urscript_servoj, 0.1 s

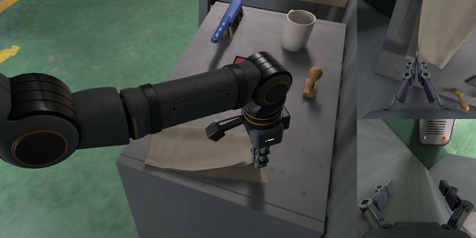R joints -18 0 128 0 -110 0, 322 -217 115, 0 0 -100, 0 100 0, 106. L joints 33 -2 54 0 -79 -10, 610 193 45, 14 -3 -99, 20 98 0, 2. Torso joints 931. Camera 323 -91 602, 24 61 -75, 92 -39 -3
servoj([-0.3119, -0.0017, 2.2326, -0.0033, -1.9200, -0.0018]) # right
rq_move(0) # right
servoj([0.5688, -0.0339, 0.9469, -0.0014, -1.3748, -0.1814]) # left
rq_move(249) # left
set_torso([0.931])

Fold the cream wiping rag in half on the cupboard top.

servoj([-0.3127, -0.0029, 2.2334, -0.0043, -1.9201, -0.0023]) # right
servoj([0.5830, -0.0550, 0.8884, -0.0206, -1.3315, -0.1673]) # left
rq_move(153) # left
